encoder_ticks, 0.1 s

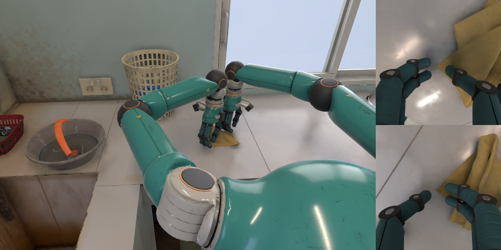R joints 123 21 -86 46 99 -87 -84, 623 28 887, 5 -4 -100, -71 70 -6, 21, tips 0 -20 145, 12 19 146, -12 19 146. L joints 105 52 -65 91 -88 99 19, 532 125 886, -6 4 -100, 73 -68 -7, 22, tips 0 20 146, 12 -19 147, -12 -18 147. Torso joints 391. Camera -231 260 1467, 83 -6 -55, -7 -100 0
3445,2288,1071,2574,3176,1056,1089,21,0,-20,145,12,19,146,-12,19,146,3245,2635,1303,3080,1042,3177,2266,22,0,20,146,12,-19,147,-12,-18,147,391

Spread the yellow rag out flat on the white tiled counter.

3436,2288,1070,2579,3169,1066,1092,22,0,-20,145,12,19,146,-12,19,146,3238,2635,1299,3084,1034,3169,2268,22,0,20,146,12,-20,148,-12,-18,147,391
